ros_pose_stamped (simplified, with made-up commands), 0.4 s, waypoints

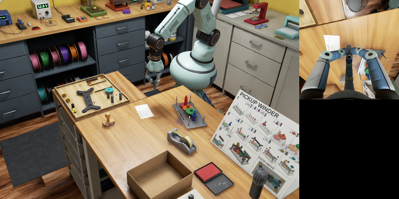R -167 -509 943, 0 1 -100, 94 34 1, 9, tips 0 -12 146, 11 6 146, -12 7 146. Base. Camera 481 -1831 1824, -38 74 -56, 89 46 1
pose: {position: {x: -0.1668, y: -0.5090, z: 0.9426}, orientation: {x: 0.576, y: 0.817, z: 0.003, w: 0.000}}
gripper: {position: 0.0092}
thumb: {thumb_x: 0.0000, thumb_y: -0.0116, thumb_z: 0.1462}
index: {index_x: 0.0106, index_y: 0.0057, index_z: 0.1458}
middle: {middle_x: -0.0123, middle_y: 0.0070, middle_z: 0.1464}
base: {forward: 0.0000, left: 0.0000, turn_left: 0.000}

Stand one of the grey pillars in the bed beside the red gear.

pose: {position: {x: -0.0369, y: -0.4849, z: 0.9318}, orientation: {x: 0.527, y: 0.850, z: 0.006, w: 0.001}}
gripper: {position: 0.0000}
thumb: {thumb_x: 0.0000, thumb_y: 0.0006, thumb_z: 0.1398}
index: {index_x: -0.0045, index_y: 0.0007, index_z: 0.1377}
middle: {middle_x: 0.0046, middle_y: -0.0019, middle_z: 0.1358}
